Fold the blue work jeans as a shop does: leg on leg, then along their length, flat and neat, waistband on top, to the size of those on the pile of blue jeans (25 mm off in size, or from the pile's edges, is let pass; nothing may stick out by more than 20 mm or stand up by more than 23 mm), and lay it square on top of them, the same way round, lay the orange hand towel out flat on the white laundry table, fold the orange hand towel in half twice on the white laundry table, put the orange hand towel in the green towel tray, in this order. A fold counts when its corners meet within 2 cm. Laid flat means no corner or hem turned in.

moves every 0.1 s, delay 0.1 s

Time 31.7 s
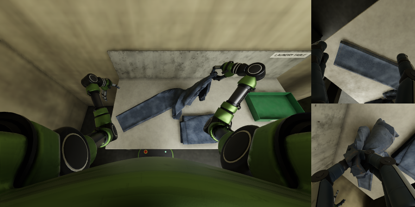C563 R601640377476591533552541425002t500478644i512493643m488500645e578639283 L405683369499600501562500578126t500575645i512426647m488426647e427645278 E500563

hold
hold
hold
hold
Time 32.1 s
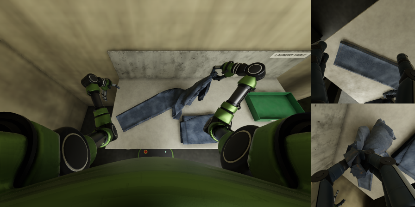C563 R601640377476591533552541425002t500478644i512493643m488500645e578639283 L405683369499600501562500578126t500575645i512426647m488426647e427645278 E500563

hold
hold
hold
hold
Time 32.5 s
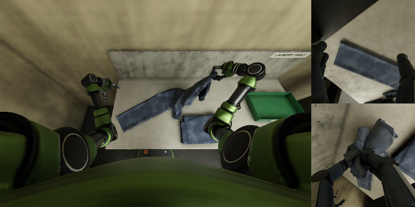C563 R601640377476591533552541425002t500478644i512493643m488500645e578639283 L405683369499600501562500578126t500575645i512426647m488426647e427645278 E500563

hold
hold
hold
hold
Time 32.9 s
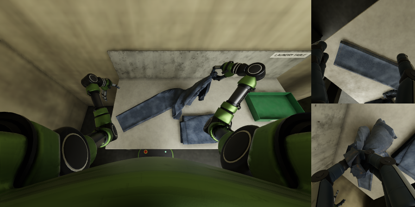C563 R601640377476591533552541425002t500478644i512493643m488500645e578639283 L405683369499600501562500578126t500575645i512426647m488426647e427645278 E500563

hold
R498493499502500501500
R497487499503500502500
R496478499505499504500
